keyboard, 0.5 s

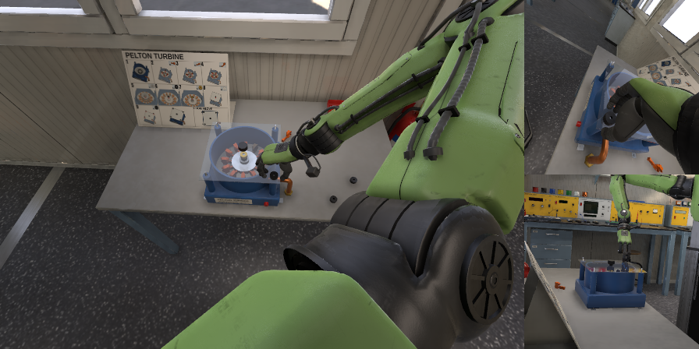R 35 571 365, 0 100 0, -95 0 31, 39, tips 15 20 124, 24 74 125, 6 74 126, -10 40 66. Base. Head -37 57. Camera 743, 0 84 54, 100 0 0

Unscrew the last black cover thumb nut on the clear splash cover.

> r2 k3 e19 l1
